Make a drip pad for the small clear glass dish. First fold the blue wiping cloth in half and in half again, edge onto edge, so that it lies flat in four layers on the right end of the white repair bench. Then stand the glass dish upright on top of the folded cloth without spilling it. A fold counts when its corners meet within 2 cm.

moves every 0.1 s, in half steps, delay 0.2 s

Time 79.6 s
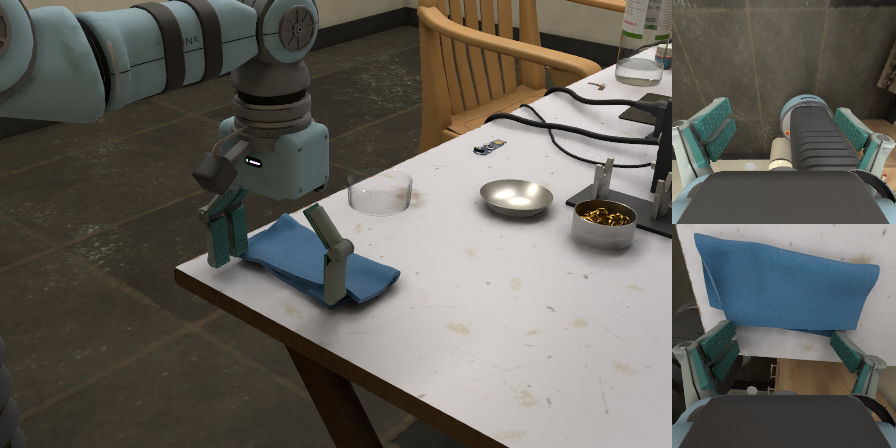C527 R489593413501600501581500442111e444531372 L411532551500600500575500434120e373491507

R490474507
R494486503
R499496501
hold
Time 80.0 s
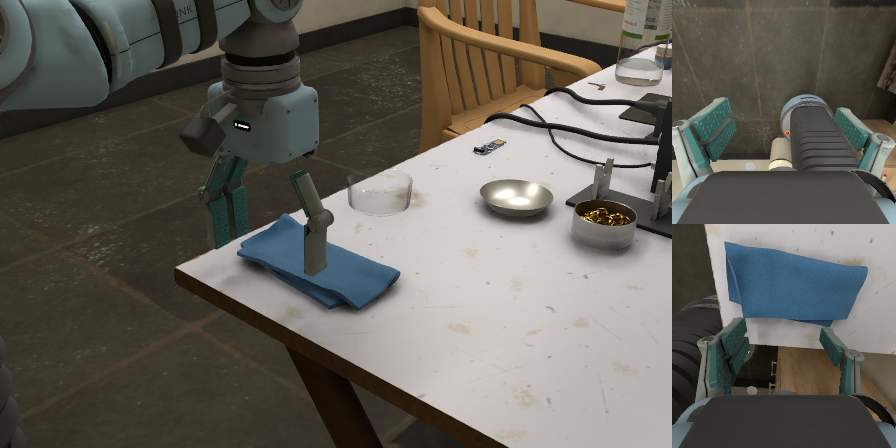C527 R487586414501600500581499442090e445531371 L411532551500600500575500434120e373491507

hold
R503516497500500500505
R506534494
R504534496
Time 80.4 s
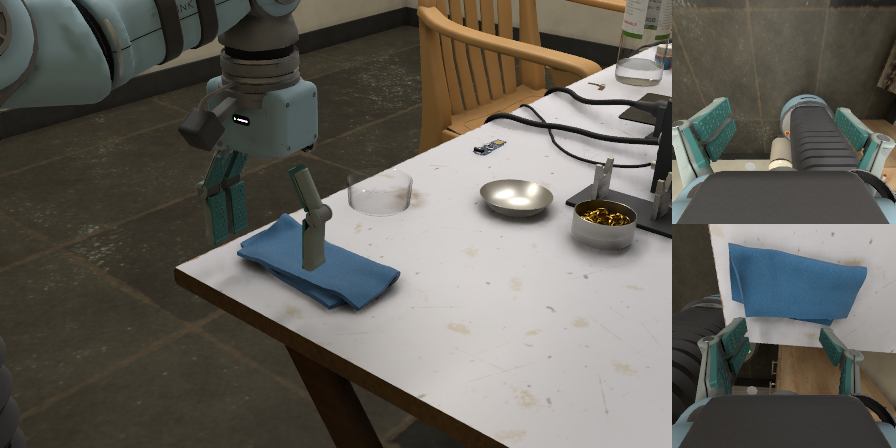C527 R487585414501600500581499442090e445531371 L411532551500600500575500434120e373491507

R503526497
R501522499
R500518500501500501500
R499510501
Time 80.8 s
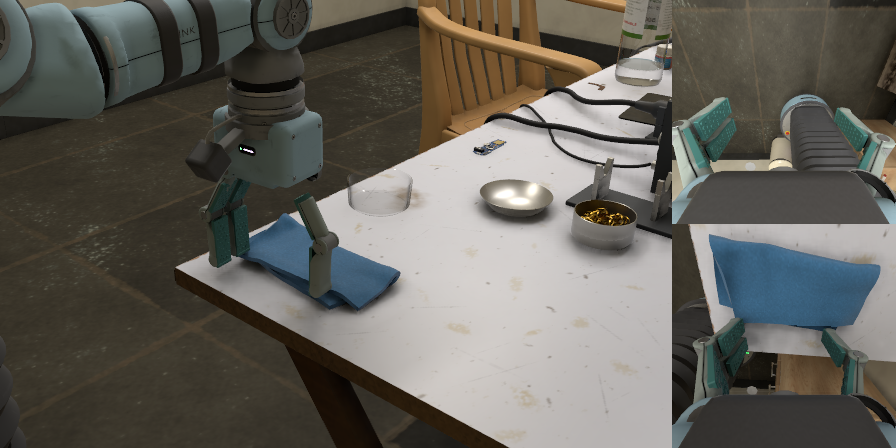C527 R488592413500600500581499442095e444532372 L411532551500600500575500434120e373491507

R500506500500500500504
R501508499
R504508499500498500505
R504508499
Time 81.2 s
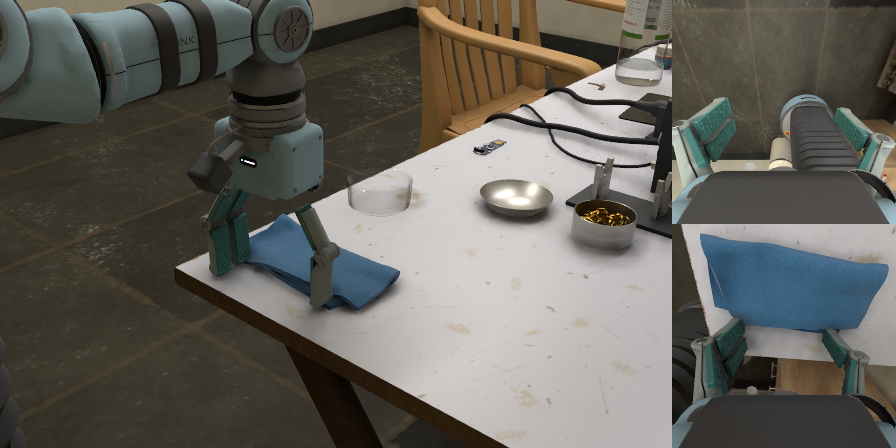C527 R488594413500600500581500442099e444532373 L411532551500600500575500434120e373491507

R504506499500498500503
R504506499
R504508499500498500503
R506508497
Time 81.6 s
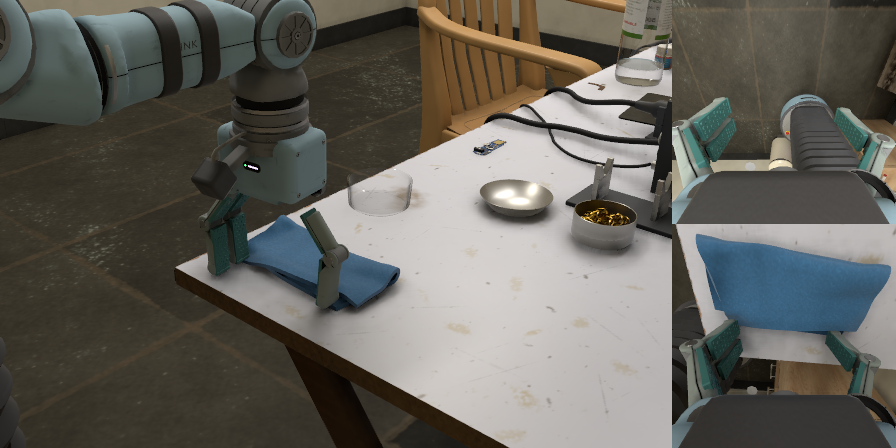C527 R489595413500600500582500443108e444532373 L411532551500600500575500434120e373491507

R506506497500498500500
hold
hold
hold
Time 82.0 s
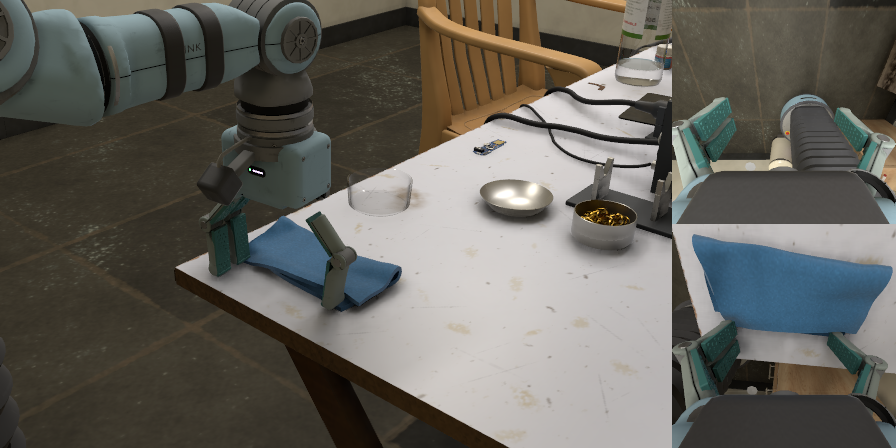C527 R490596413500600501583501444112e444532373 L411532551500600500575500434120e373491507

R500490500
R500474500497500500490
R494466506497502500490
R487466513499504499490
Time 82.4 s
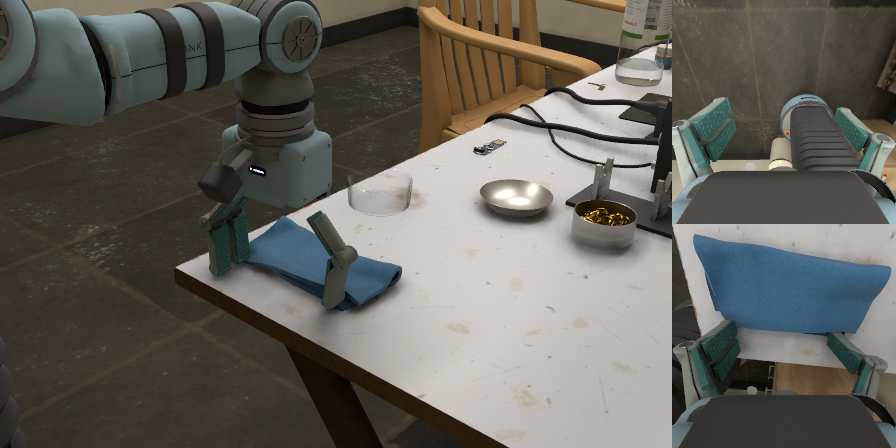C527 R490595413500600501583501444111e445532373 L411532551500600500575500434120e373491507

R483468520499506499476
R482470521500506500469
R485474519500506503500
R489482514500504503500
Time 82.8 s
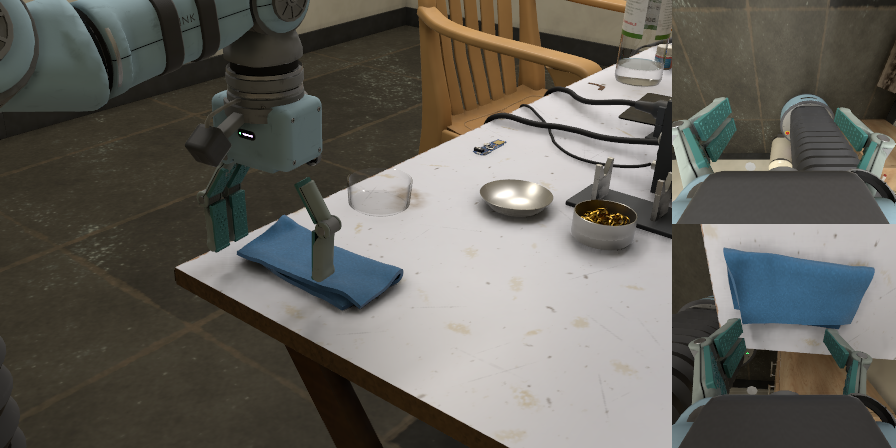C527 R487588415501600500581499442094e444532373 L411532551500600500575500434120e373491507

R494490509
hold
hold
R500502523497504497487
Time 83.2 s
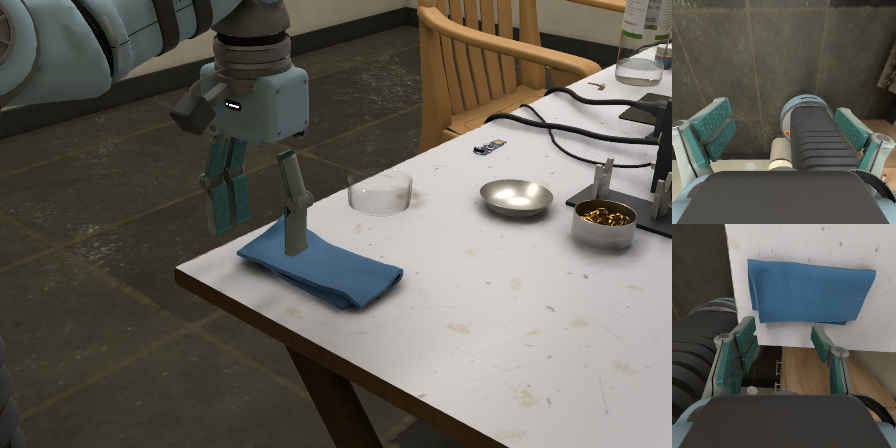C527 R485584418501600500580500440071e444532374 L411532551500600500575500434120e373491507

R502502547496508493472
R501500559493508490500
R502504558493508490483
R500520542496506493500
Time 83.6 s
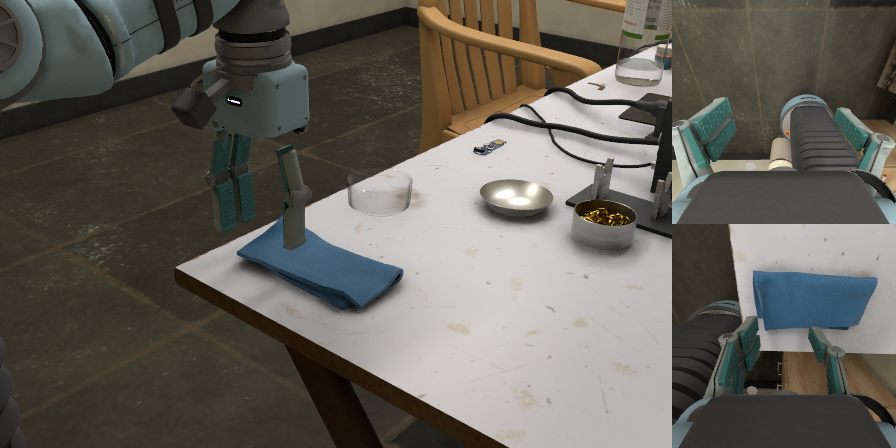C527 R485584423502600498578497437057e443534381 L411532550500600500575500434120e373491507

R500534520
R500536506
R501530501500500497494
R500516500
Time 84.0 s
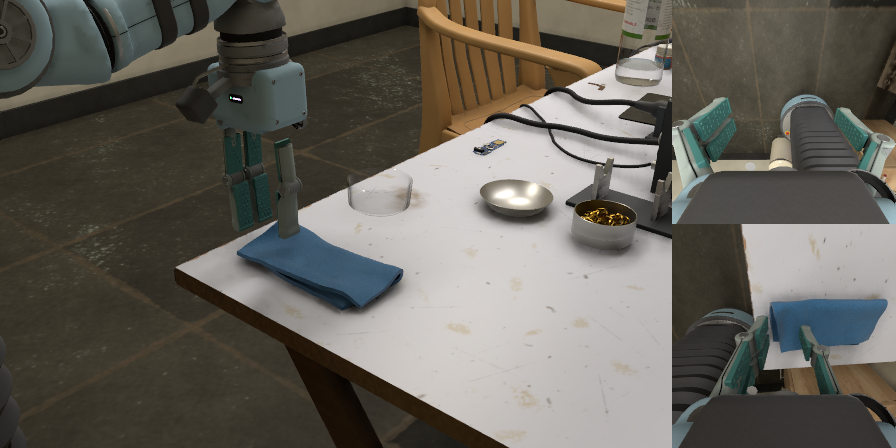C527 R485589432506600494575491434040e440535393 L411532551500600500575500434120e373491507

R496504501499500496492
R497506503497500497500
R499506501497500497492
hold
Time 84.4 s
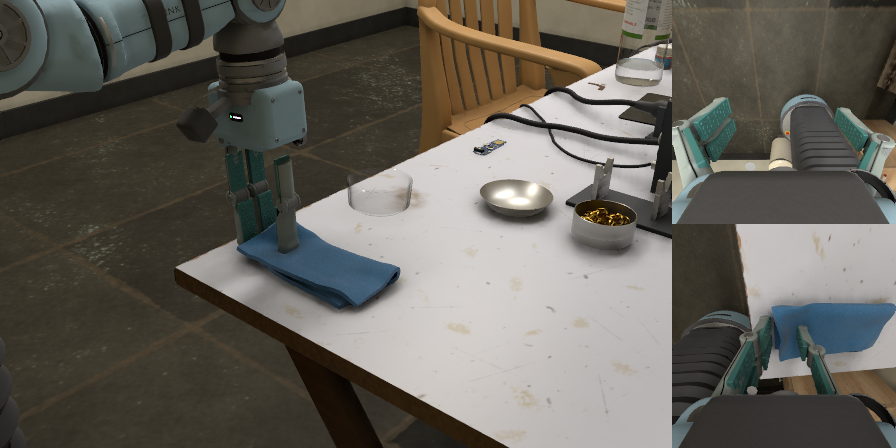C527 R486592432509599493575489434028e438535394 L411532550500600500575500434120e373491507

R499506499499500499492
R497506500497500497500
R499506501497500497492
R499506501499500499492
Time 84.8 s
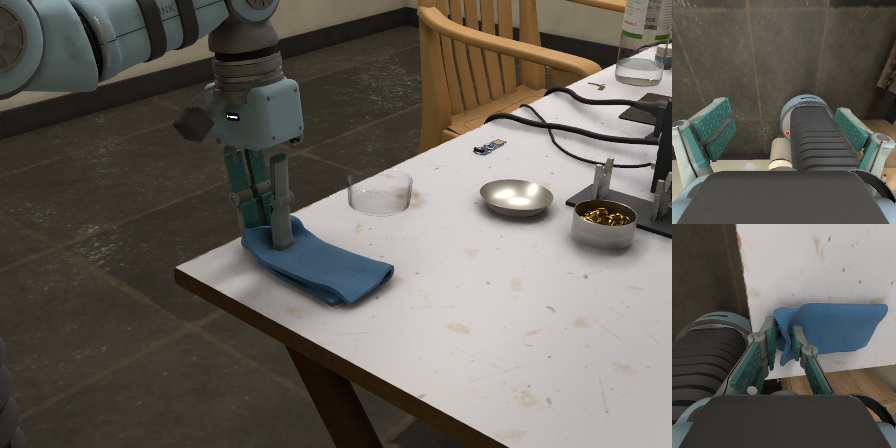C527 R486592432511599491574486434016e437536395 L411532551500600500575500434120e373491507

R497506500499500499495
R499506499500500500495
R500504497501500504500
R504494496507500510500
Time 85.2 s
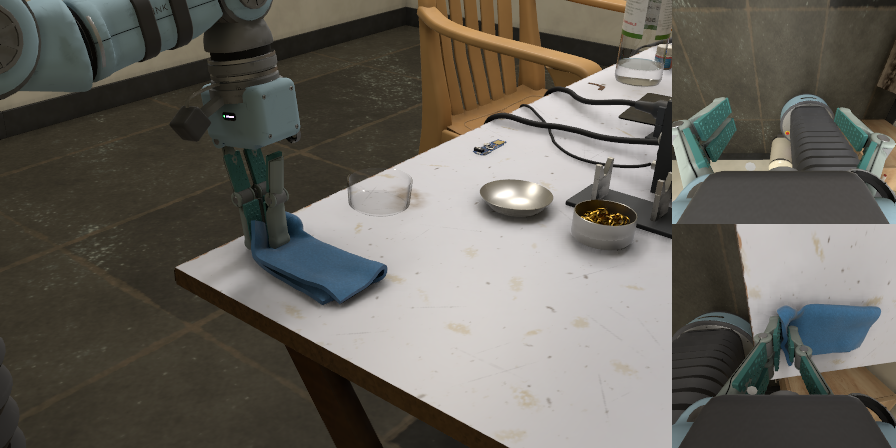C527 R485592433514598489574483435008e436536396 L411532551500600500575500434120e373491507

R507484493511500514500
R511476489516500518500
R515468484519500521500
R521466481520500522500
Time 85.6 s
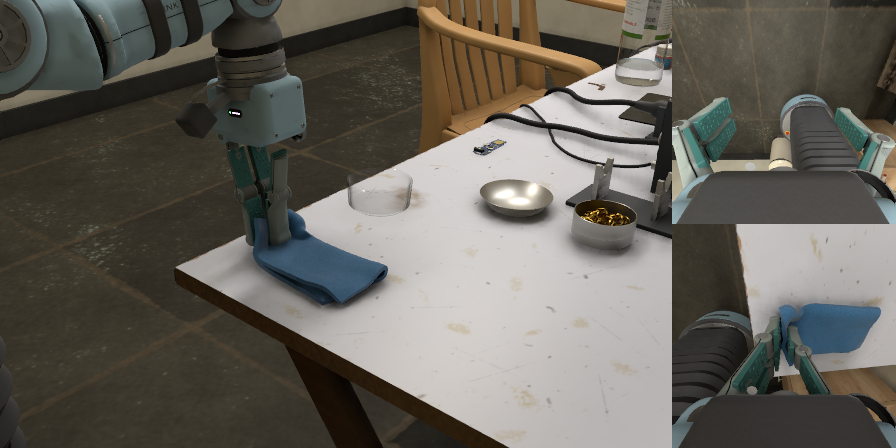C527 R486590432508599493575490434008e439535393 L411532551500600500575500434120e373491507

R525470477519500521500
R531476471517500520500
R534482471514500517500
R535490470510500513500
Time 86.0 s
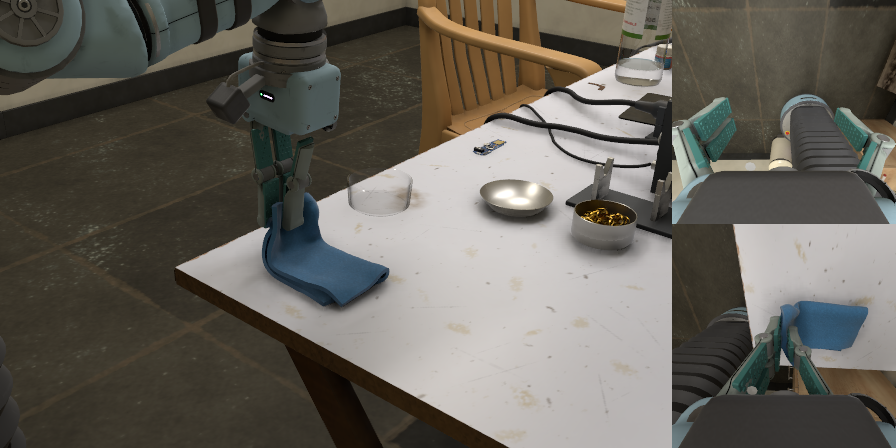C527 R490584428493600507575510434007e449530384 L411532551500600500575500434120e373491507

R529498473509500508500
R517498483
hold
hold
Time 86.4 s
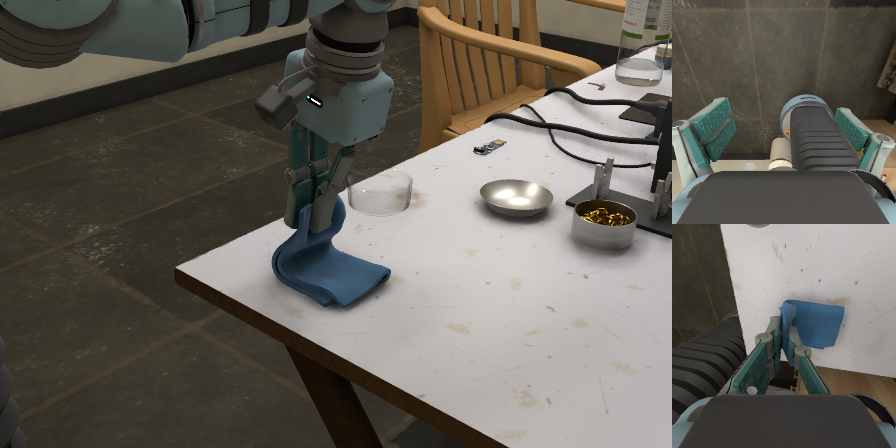C527 R497582422482597516573524436007e457523380 L411532551500600500575500434120e373491507

R500500500
hold
R501500499
R506504491497504497500
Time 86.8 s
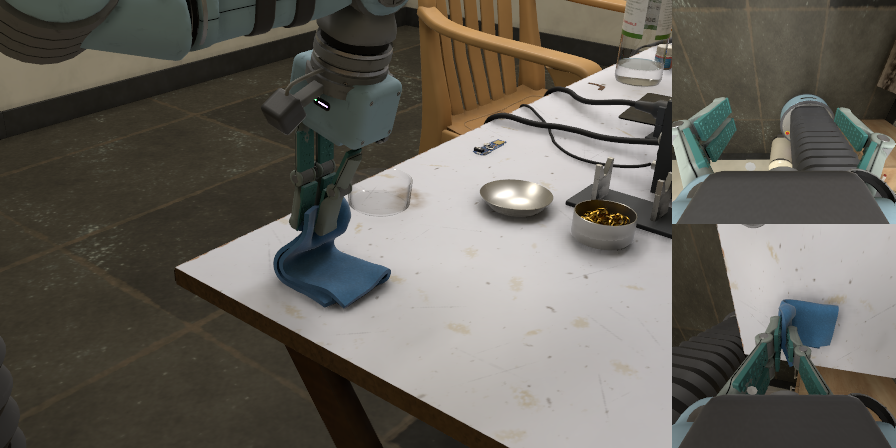C527 R498582421483597516573524436007e458522379 L411532551500600500575500434120e373491507

R513508481494508494500
R517512474491512492500
R518514473490512490500
R513516479489510489500
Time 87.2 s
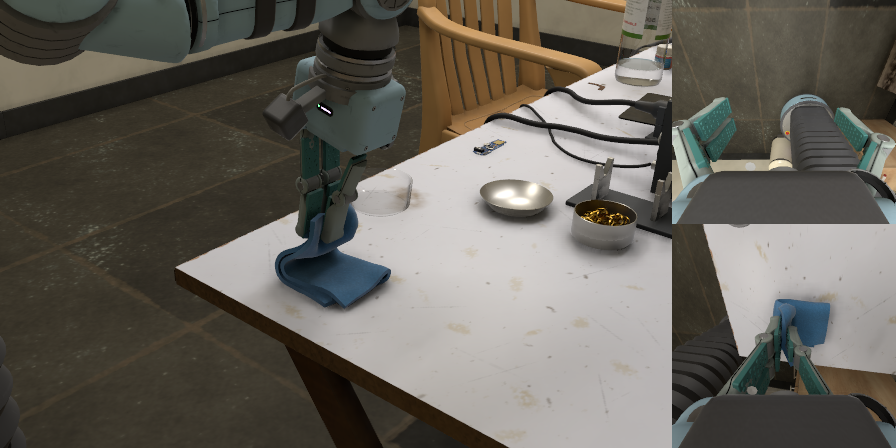C527 R500583418486598514571520432007e457522379 L411532551500600500575500434120e373491507

R507520487487508487500
R503520494487504487500
R499516501490500490500
R499508501494500494500
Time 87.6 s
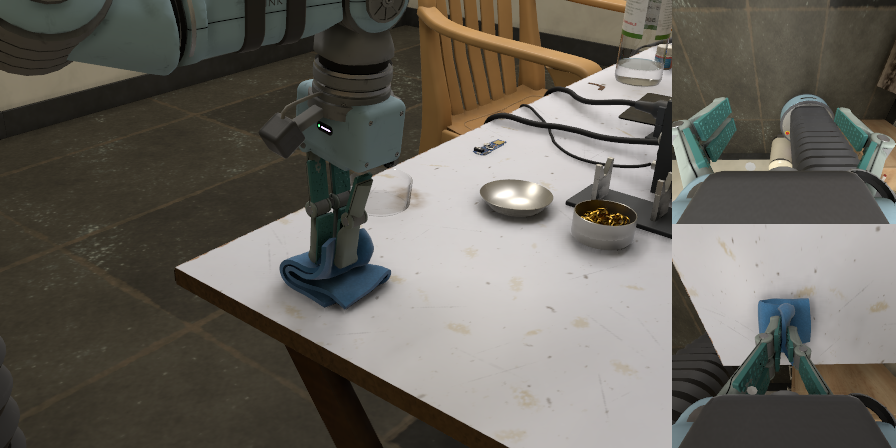C527 R503587414495600506567508426007e456524378 L411532551500600500575500434120e373491507

hold
R500502500
hold
R499500501
R494482506501498501500
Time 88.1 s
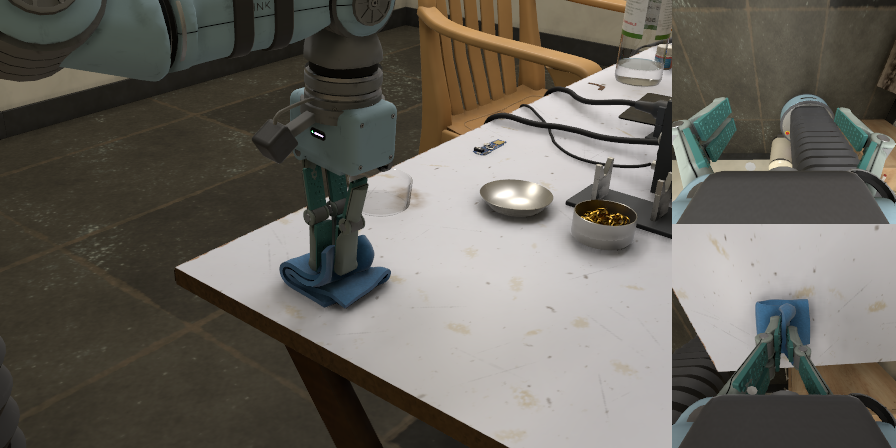C527 R503588414498600503567503426007e454525379 L411532551500600500575500434120e373491507

R489466511
R479470524493496493500
R471482533484496485500
R466492537477496480500
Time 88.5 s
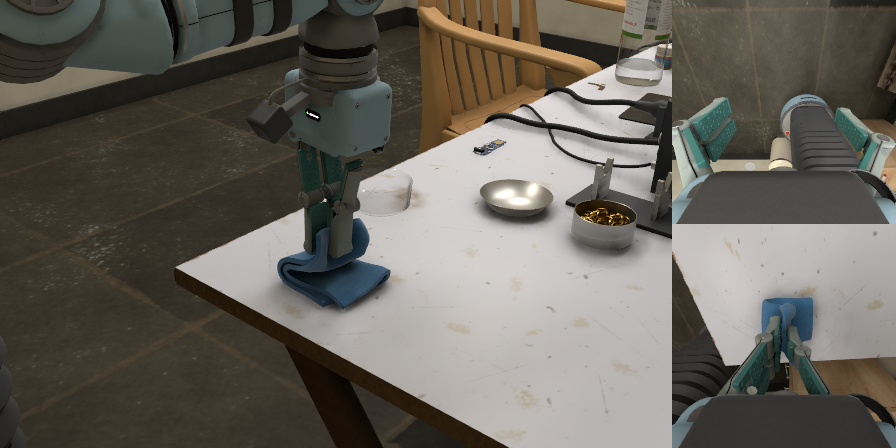C527 R501584416499600502568503427007e454525378 L411532551500600500575500434120e373491507

R468498536474496478500
R471506533474498475500
R475512526474498475500
R478516523474498475500
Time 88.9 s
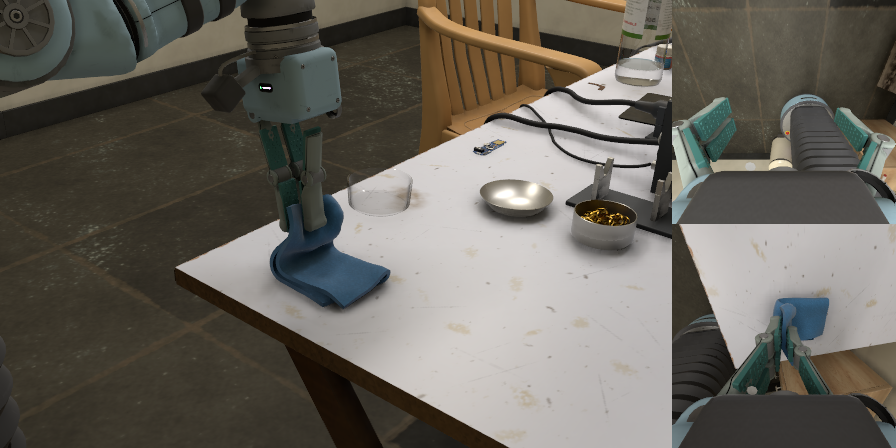C527 R494582424515598486569480430006e445532388 L411532551500600500575500434120e373491507

R479518521473498473500
R480518517473500473500
R485518513474500475500
R490516510480498478500
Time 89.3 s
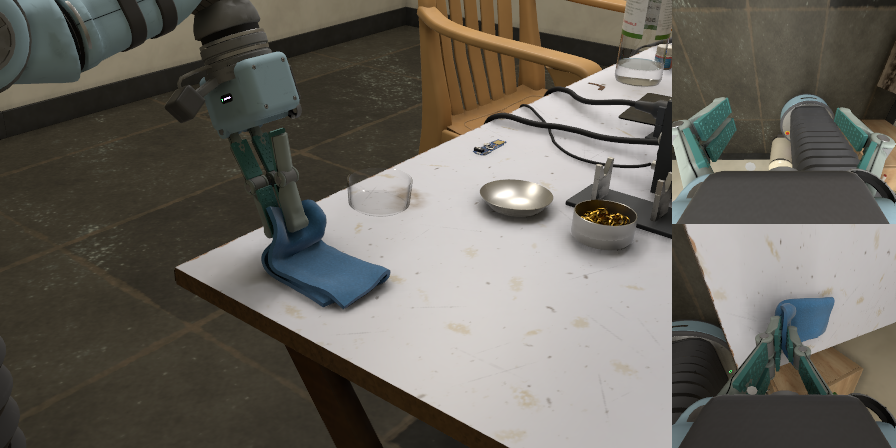C527 R490586429532589468563455437006e432537401 L411532551500600500575500434120e373491507

R492512509486498483507
R496502504
R500494500497500497521
R501490499500500500500
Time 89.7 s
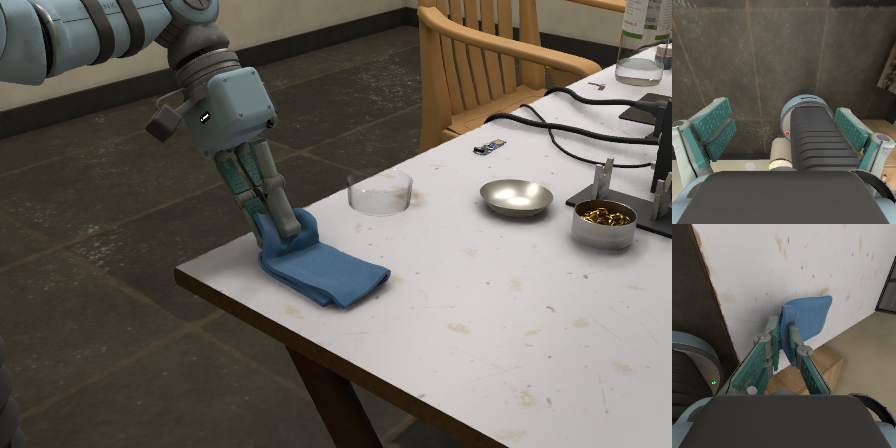C527 R488589430544579457556439445013e424537409 L411532551500600500575500434120e373491507

R499490501501500501515
R487492510503500503500
R475494520506500506506
R472492520509498508500
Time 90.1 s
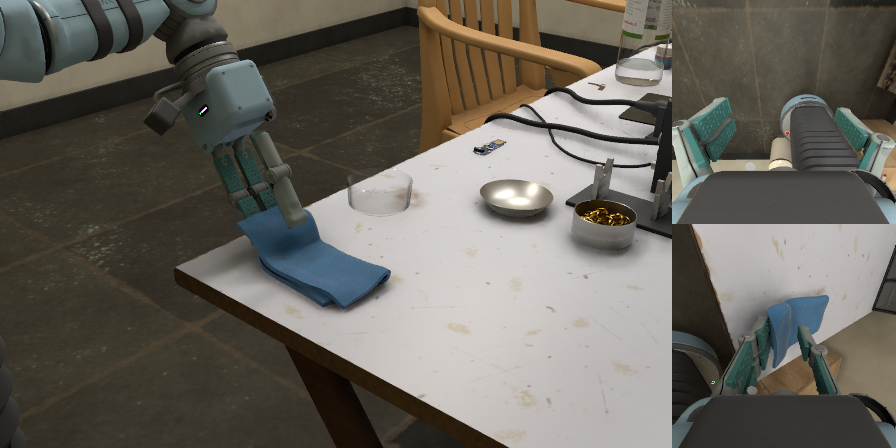C527 R487587431544579457556439444036e424537409 L411532551500600500575500434120e373491507

R476490513511498514510
R486488494516498518500
R497484477520496522512
R504484467521494524500
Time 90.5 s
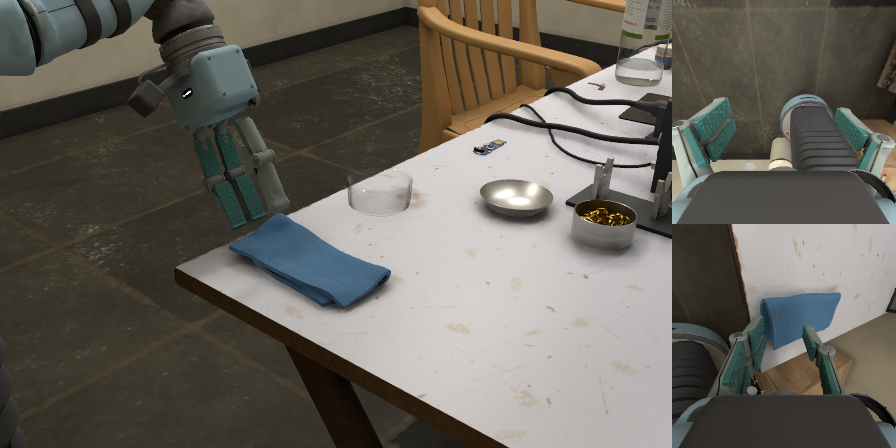C527 R482585434537586465562448441051e421537409 L411532551500600500575500434120e373491507

R507488465523494525513
R508498460521494527500
R509506456520494528513
R511510455520494528500
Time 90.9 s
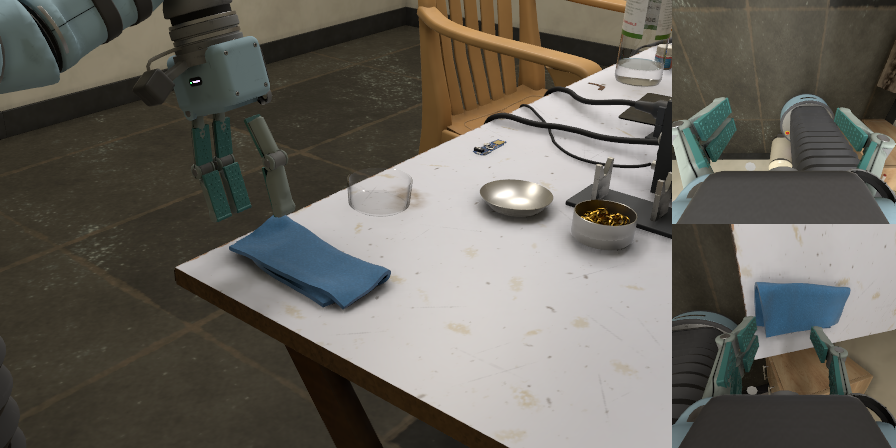C527 R482582428523596482572471437071e429539396 L411532551500600500575500434120e373491507

R511512457520496525507
R510508467516498518500
R507504476511498514500
R503502486
